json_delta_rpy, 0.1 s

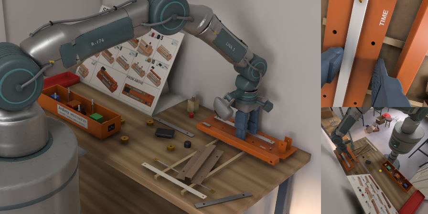R 734 -111 22, 0 0 -100, -99 -12 0, 50. Base. Camera -418 -1043 895, 58 67 -47, 77 -64 4

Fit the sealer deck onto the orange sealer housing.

{"arm": {"position": {"x": -0.1, "y": 0.0, "z": 1.9}, "grip": 0.45}}
